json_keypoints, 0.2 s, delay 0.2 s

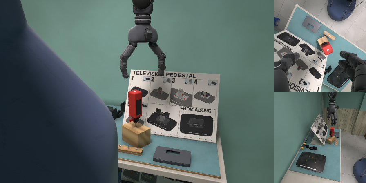R 783 -147 1130, 0 0 -100, -32 95 1, 120, tips 0 -74 177, 15 69 178, -15 69 178. Base. Camera 8 -226 1290, 95 13 -29, 13 -99 -1
{"arm": {"points": [783.5, -147.0, 1250.2, 805.6, -212.6, 1129.8, 760.4, -80.4, 1130.5], "thumb": [0.0, -73.7, 176.5], "index": [15.2, 68.6, 177.9], "middle": [-15.2, 68.6, 177.9]}, "base": [0.0, 0.0, 0.000]}

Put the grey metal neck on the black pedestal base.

{"arm": {"points": [862.7, -196.7, 1267.3, 897.2, -240.9, 1147.4, 828.3, -152.8, 1147.2], "thumb": [0.0, -61.9, 176.7], "index": [15.2, 49.5, 178.1], "middle": [-15.2, 49.5, 178.1]}}
